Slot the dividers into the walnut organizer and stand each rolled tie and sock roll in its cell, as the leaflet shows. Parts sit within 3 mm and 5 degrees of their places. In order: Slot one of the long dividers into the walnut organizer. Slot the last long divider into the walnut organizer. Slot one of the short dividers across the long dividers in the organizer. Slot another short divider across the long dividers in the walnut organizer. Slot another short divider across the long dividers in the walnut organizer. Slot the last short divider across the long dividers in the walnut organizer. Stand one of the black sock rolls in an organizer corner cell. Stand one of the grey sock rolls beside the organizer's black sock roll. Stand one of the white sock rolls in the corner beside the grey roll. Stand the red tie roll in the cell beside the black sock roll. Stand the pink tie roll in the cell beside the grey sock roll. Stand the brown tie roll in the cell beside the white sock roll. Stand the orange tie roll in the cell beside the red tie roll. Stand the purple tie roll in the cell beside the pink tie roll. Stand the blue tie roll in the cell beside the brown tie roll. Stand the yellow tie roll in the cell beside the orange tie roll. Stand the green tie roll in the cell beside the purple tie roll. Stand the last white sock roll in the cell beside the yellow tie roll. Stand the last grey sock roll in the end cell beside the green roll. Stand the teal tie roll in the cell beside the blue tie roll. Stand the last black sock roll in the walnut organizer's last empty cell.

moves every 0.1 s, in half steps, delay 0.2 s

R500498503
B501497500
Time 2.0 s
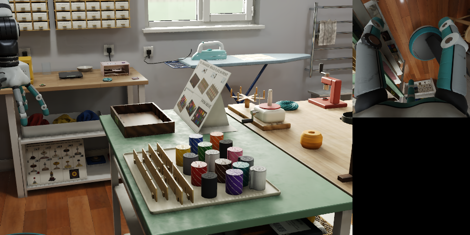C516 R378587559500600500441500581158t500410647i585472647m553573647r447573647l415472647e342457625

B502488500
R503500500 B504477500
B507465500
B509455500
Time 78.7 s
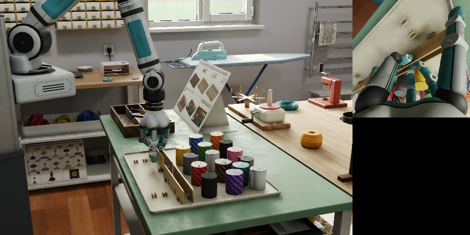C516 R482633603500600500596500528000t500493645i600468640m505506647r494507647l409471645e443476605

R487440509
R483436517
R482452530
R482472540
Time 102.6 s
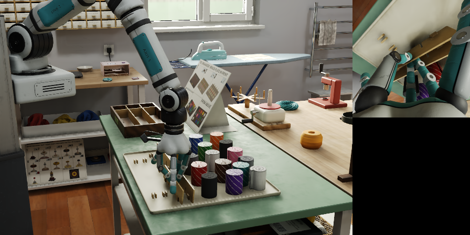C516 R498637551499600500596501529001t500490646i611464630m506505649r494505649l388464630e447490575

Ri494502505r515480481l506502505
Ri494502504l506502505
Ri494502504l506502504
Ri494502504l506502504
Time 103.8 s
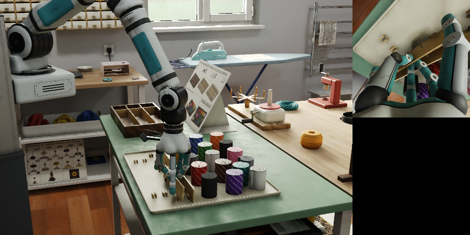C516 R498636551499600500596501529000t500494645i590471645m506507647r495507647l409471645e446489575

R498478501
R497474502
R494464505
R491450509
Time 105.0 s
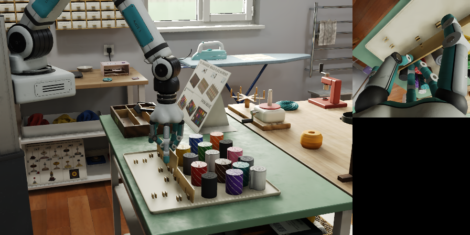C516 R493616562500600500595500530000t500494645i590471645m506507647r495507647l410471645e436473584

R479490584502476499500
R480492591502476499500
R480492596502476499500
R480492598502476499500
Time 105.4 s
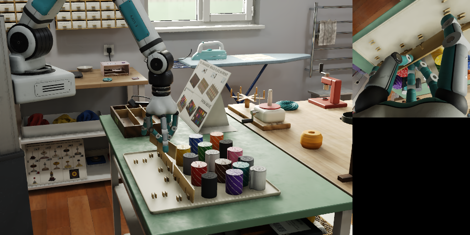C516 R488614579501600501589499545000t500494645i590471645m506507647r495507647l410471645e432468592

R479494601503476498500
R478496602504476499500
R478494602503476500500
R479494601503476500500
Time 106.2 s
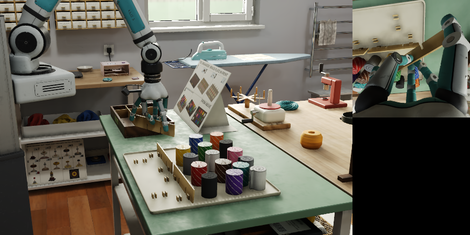C516 R480612623501600503567497574000t500494645i590471645m506507647r495507647l410471645e427463613

R482500584503476500500
R482500584504474499500
R483500582504476499500
R485498582503476500500
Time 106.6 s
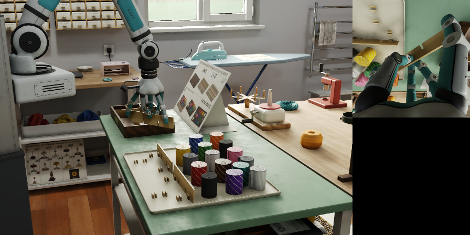C516 R475613643501600504553496585000t500494645i590471645m506507647r495507647l410471645e425463622

R486500584503476500500
R484502583504476499500
R484500583504476499500
R485500585503476500500
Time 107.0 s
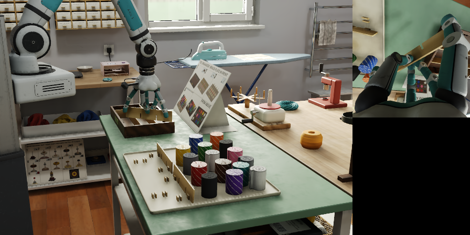C516 R472613661500600506536494593000t500494645i590471645m506507647r495507647l410471645e424464630

R485502585503476500500
R486504584503476500500
R486504584503476500500
R485504582504474499500
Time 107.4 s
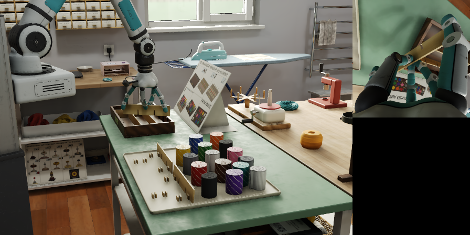C516 R468614680499600507519493598000t500494645i590471645m506507647r495507647l410471645e423467639

R484504581504476499500
R484504581504476502500
R483506582504476502500
R483506582503476500500
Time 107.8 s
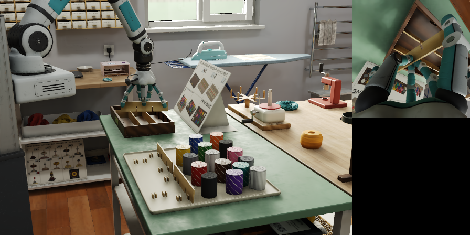C516 R465615698498600509500491600000t500494645i590471645m506507647r495507647l410471645e422471648

R483506579503476500500t500524481m484480481r516479481l501500500
R482506577503476500500
R481508576503476500500
R482508564503478500500
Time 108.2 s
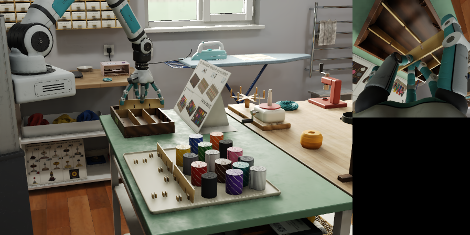C516 R461617717495599509482490598000t500494644i590471645m506507647r495507647l411471645e421477657

R490504534503488500500
hold
R499498496
hold
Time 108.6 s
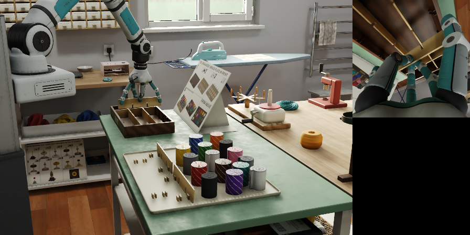C516 R458619728494599509470489595000t500494644i590471645m506507647r495507647l412471645e420483664

R499498498
hold
R499498496
R501498494
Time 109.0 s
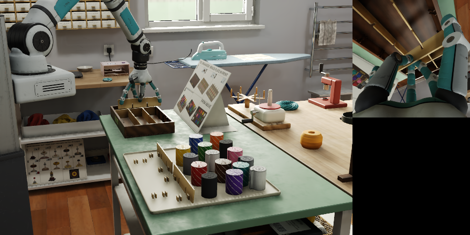C516 R458618728494599510470489595000t500494644i590471645m506507647r495507647l412471645e420483664

hold
hold
R492510523500498500500
R484522546
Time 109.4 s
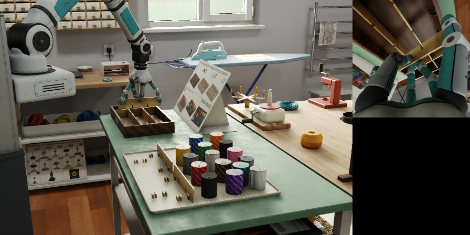C516 R458619727494599510470489595000t500494644i590471645m506507647r495507647l412471645e420483664

R482522547
R489514533
R495506514
hold
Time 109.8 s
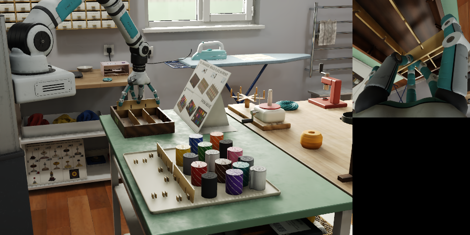C516 R455623736493599509470489595000t500494644i590471645m506507647r495507647l411471645e420488669

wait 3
R500498497
R500500497
R500504497503500500500
R502504496
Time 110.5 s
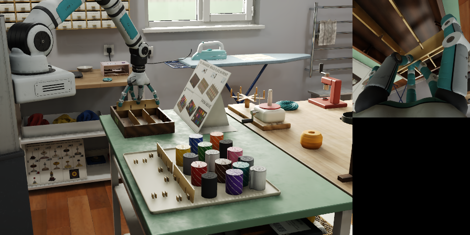C516 R455623737493599510470489595000t500494644i590471645m506507647r495507647l411471645e420489670

R502504496503500500500
R500504497
R499504496
R500504497503500500500
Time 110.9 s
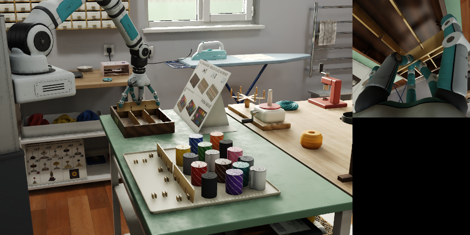C516 R455625737493599511470487594000t500494644i590471645m506507647r495507647l411471645e420490670

R500502497
hold
R499498498
hold
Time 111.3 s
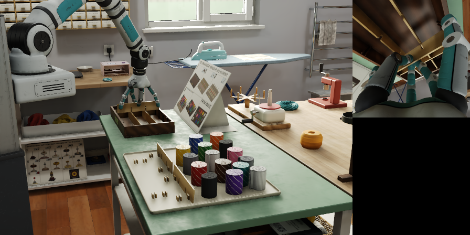C516 R455626737493599512470486594000t500494644i590471645m506507647r495507647l411471645e421490670

hold
R500498497
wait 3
R499498496
hold
hold
R499500498
R499504498m484481482r516480481
R500504497
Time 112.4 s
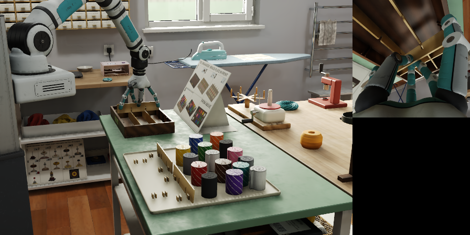C516 R455626737493599513470486594000t500494644i590471645m506507647r495507647l411471645e421490670

R500502497
R500502497
R499504498
R499504498
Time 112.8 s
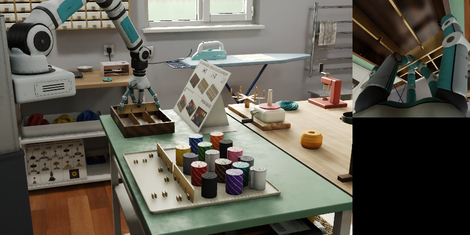C516 R456628737493599513470486594000t500494644i590471645m506508647r495508647l411471645e421491670

R500504497
R500504497
R500502497
R500496497
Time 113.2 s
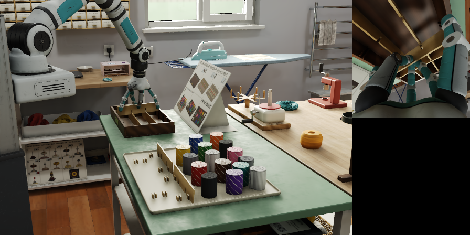C516 R455629737493599513470486594000t500495644i590471645m506508647r495508647l411471645e421492671

hold
hold
hold
hold
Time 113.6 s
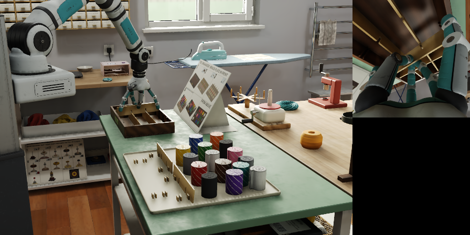C516 R455629737493599513470486594000t500495644i590471645m506508647r495508647l411471645e421492671

hold
R499498498
hold
R499496498
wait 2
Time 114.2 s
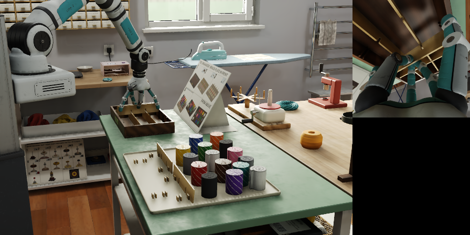C516 R455629737493599513470486594000t500495644i590471645m506508647r495508647l411471645e421492671

hold
R500500497500500503500
hold
R502500499500500503500
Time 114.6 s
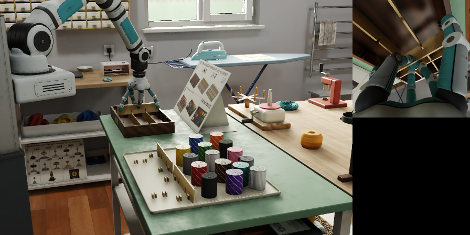C516 R455629737493599513470486594000t500495644i590471645m506508647r495508647l411471645e421492671

R500498497500500503500
R500498497500500503500
R500498497500500503500
hold
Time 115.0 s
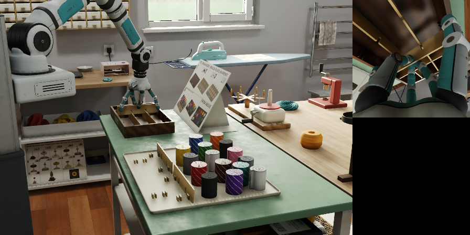C516 R455629737491599512470486594000t500495644i590471645m506508647r495508647l411471645e422493671

hold
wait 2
R499498498
hold
hold
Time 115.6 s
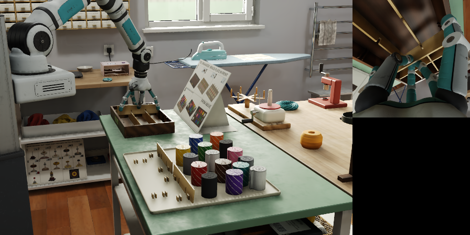C516 R456629737489599511470486594000t500495644i590471645m506508647r495508647l411471645e422493671

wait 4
R499496498502500499500
hold
R499498498500500497500
R498500497500500497500t501523482m483480482r517480481
hold
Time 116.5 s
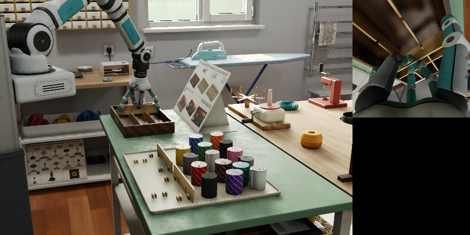C516 R455629737490599512470486594000t500495644i590471645m506508647r495508647l411471645e422493671

R499500496502500499500
R499502496500500497500
R500502497500500497500
hold
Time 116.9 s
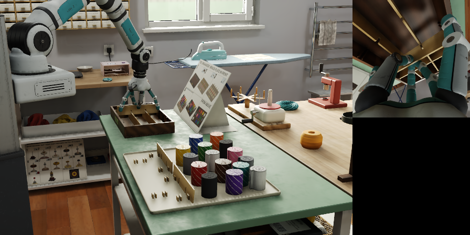C516 R455630737491599512470486594000t500495644i590471645m506508647r495508647l411471645e422493671

R499500496502500499500
R499498496
hold
hold
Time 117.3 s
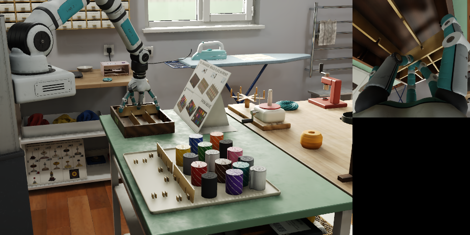C516 R455630737493599513470486594000t500495644i590471645m506508647r495508647l411471645e422493671

hold
Rt500512492m491489492r509489492
Rt500499500m500499500r500499500
Rm500501500r500501500
Rm500500499r500500499
Rt500500499m500500499r500500499
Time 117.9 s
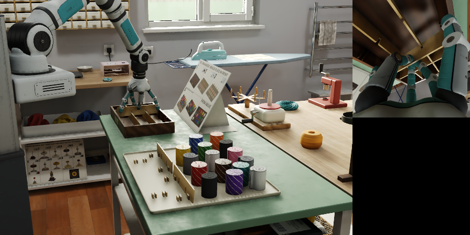C516 R455630737493599513470486594003t500494645i590471645m506509648r494509648l411471645e422493671

Rt500499499i502500499m500501499r500500499l498500499
Rt500495500i503499499m502503499r498503499l497499499
Rt500492501i512496493m502503499r498503499l487496493
Rt500493502i513496492l484495491
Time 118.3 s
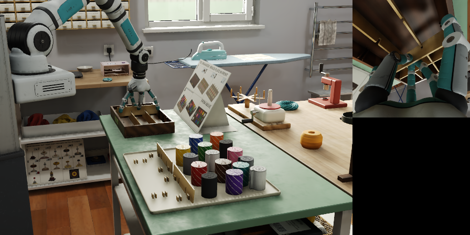C516 R455630737493599513470486594006t500492645i590471645m507510648r493510648l411471645e422493671

Rt500497502i513496491l485495490
R499498498i511496492l489496491
Ri509497493l493498494
Ri506498495l495499496
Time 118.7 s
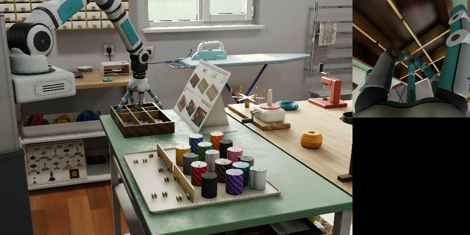C516 R455630737493599513470486594016t500484646i603467637m509513647r491513647l395466636e422493671

Rl497499497
hold
hold
R503482488
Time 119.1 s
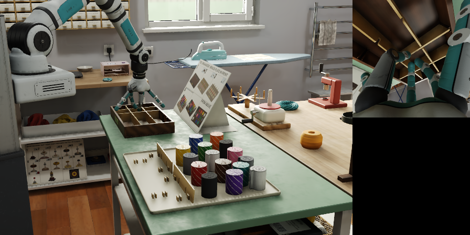C516 R455630737493599513470486594016t500485647i612463630m509513647r491513647l387463629e422493671

R507464475500502500500t500501500m499498500r501498500
R511458457500514500500t500504498m498497498r502497498l496499497
R513460443500526500500t500501500m499499500r501499500l496499496
R513468436500534500500
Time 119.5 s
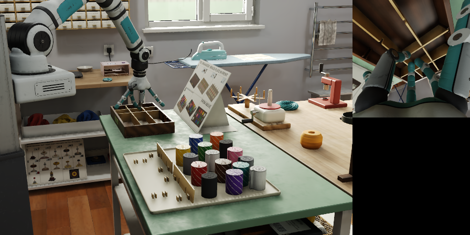C516 R456627735493599513470486594015t500485647i613463629m509513647r491513647l391464633e421490669

R512478432500536500500
R511484426500538500500
R510484419499538498500
R510486414499538498500
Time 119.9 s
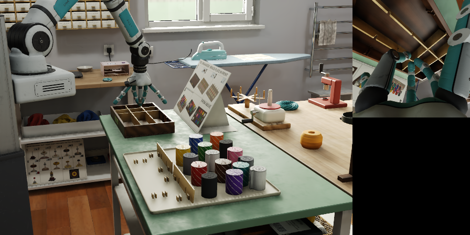C516 R459620722496599514493485599013t500486647i613463629m508512647r492512647l388464630e421480661

R510486414500538500500
R510488411500538500500
R510490411499538498500
R510492411499536498500
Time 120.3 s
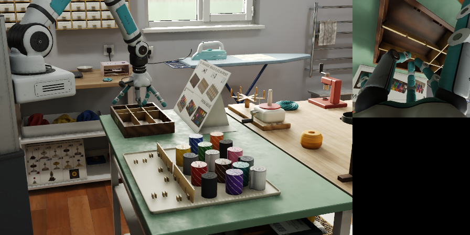C516 R462617705501599515521485597013t500486647i613463629m508512647r492512647l388463629e421472652

R512494410500536500500
R513496412500538500500
R514498413499538498500
R515498415499538498500
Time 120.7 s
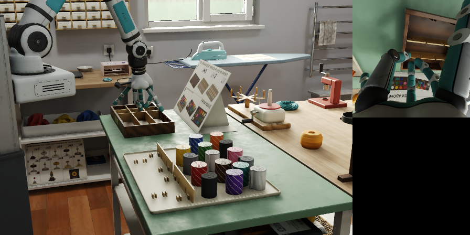C516 R465616686506599514547485587013t500486647i613463629m508512647r492512647l388463629e421467642

R515498415500538500500
R517498414500538500500
R518500413497538500500
R518504413497538500500
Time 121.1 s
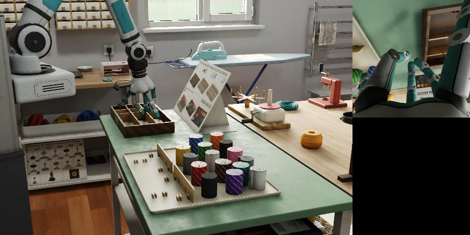C516 R468616667510599512570484570013t500486647i613463629m508512647r492512647l388463629e421464634

R518504413499538498500
R518506413499538498500
R520508414499534498500
R519510417497526500500
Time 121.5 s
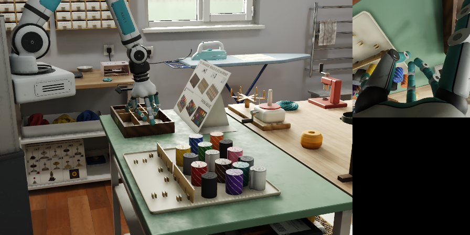C516 R473617649513599508587485547013t500486647i613463629m508512647r492512647l388463629e424463626

R519510417497516500500
R521512420
R524514424500502500500
R528514430
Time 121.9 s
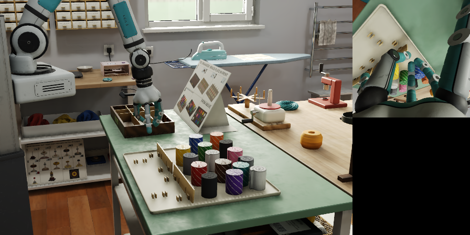C516 R478619631515599505594485529013t500486647i613463629m508512647r492512647l388463629e428464618

R529518435
R526528444
R524536455
R519534469
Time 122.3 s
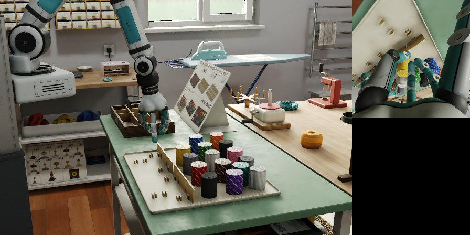C516 R484622616514599505595485528013t500486647i613463629m508512647r492512647l388463629e434467610

R514526478
R506514488
hold
hold
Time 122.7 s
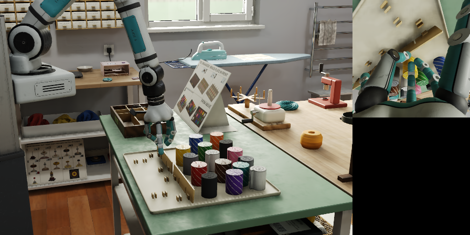C516 R489630608514599505595485528013t500486647i613463629m508512647r492512647l388463629e441473606

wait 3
R497498500
hold
hold
R497500500
R497502500
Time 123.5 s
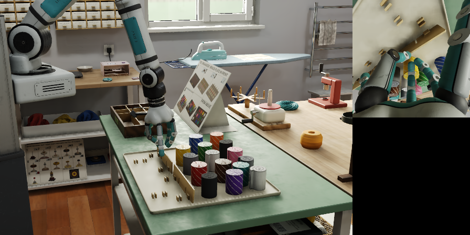C516 R489630608515599505595485528013t500486647i613463629m508512647r492512647l388463629e441474606

R497504500
R497508500
R497510500
R499510498
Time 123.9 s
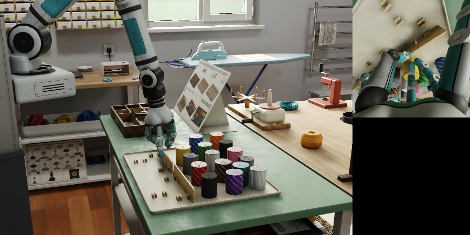C516 R489631608515599505595485528013t500486647i613463629m508512647r492512647l388463629e442474606

R500508500
R497508500
R497510500
R499510498
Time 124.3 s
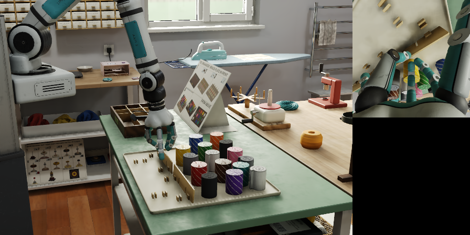C516 R489633608515599505595485528013t500486647i613463629m508512647r492512647l388463629e443476606

R500510500
R497508500
R497508500
R499506498
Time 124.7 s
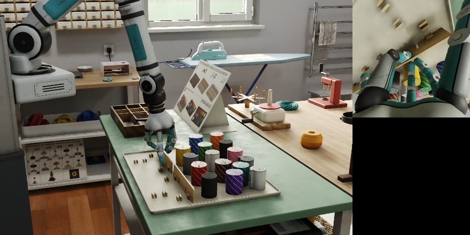C516 R489636608514599505595485528013t500486647i613463629m508512647r492512647l388463629e445478606

R500504500
hold
hold
hold
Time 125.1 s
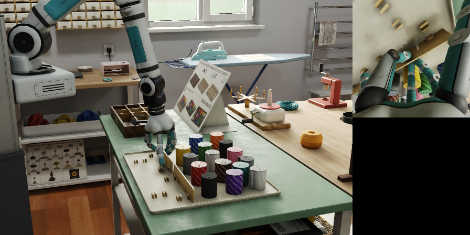C516 R489638608514599505595485528013t500486647i613463629m508512647r492512647l388463629e446479606

Rt500503500m498497500r502497500
Rt500505500m497496500r503495500
Rt500505500m497495500
Rt500505500m496495500r504495500
Rt500501499m495494501r505494501
Rt500505497m494494498r505495497
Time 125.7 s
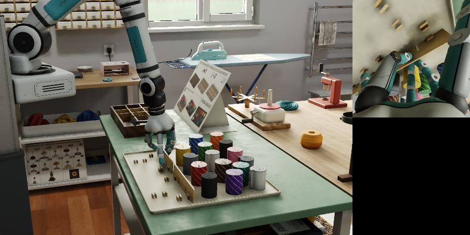C516 R489638608515599505595485528006t500490647i613463629m507509648r493509648l388463629e446479606

Rt500516489i498501502m490487488r510487488l503501503
Rt500525482i495502505m485481480r515481480l505502505
Rt500527479i493502506m484480478r517480479l506502505
Rt500525481i493502506m484480480r516480480l506502505
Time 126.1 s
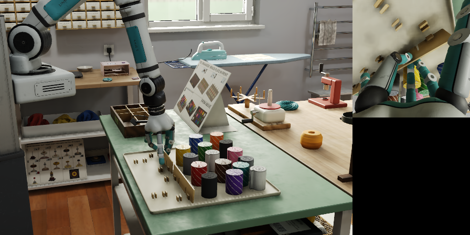C516 R489638608515599505595485528002t500491646i612463630m506506649r494506648l388464630e446479606

Ri494502505l506502505
Ri494502505l506502505
Rl506502504
Rl506502504
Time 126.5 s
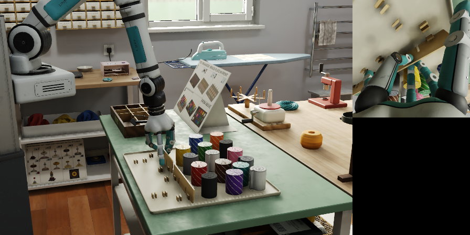C516 R489638608514599505595485528000t500493645i605466636m506507647r494507647l395466636e446479606

Rl506502504
Rl506502504
hold
R499494498
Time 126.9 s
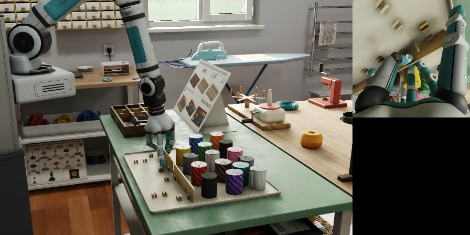C516 R489638608514599505595485528000t500493645i601467639m505507647r494507647l402468641e446479606

R499486498
R499480498
R500480500
R500480500
